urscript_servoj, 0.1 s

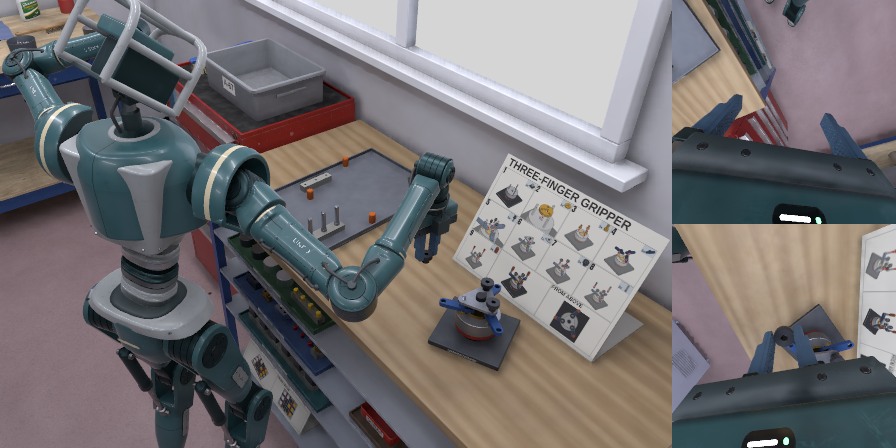R joints -46 64 70 109 -101 116 -65, 239 -563 178, 0 1 -100, 86 -51 0, 27. L joints 118 64 -88 124 -64 105 -91, 330 249 297, 0 0 -100, -42 91 0, 110. Torso joints 472. Base. Camera -762 -862 1023, 71 37 -60, 45 -89 -1
servoj([-0.7948, 1.1197, 1.2272, 1.9020, -1.7568, 2.0177, -1.1396]) # right
rq_move(193) # right
servoj([2.0603, 1.1160, -1.5428, 2.1646, -1.1231, 1.8262, -1.5956]) # left
rq_move(0) # left
set_torso([0.472])
set_base([0.000, 0.000, 0.0000])

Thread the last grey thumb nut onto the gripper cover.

servoj([-0.8344, 1.1268, 1.2839, 1.7521, -1.8166, 2.0025, -1.3787]) # right
rq_move(216) # right
servoj([2.0580, 1.1179, -1.5445, 2.1677, -1.1263, 1.8235, -1.5958]) # left
set_torso([0.474])
set_base([0.000, 0.000, 0.0003])
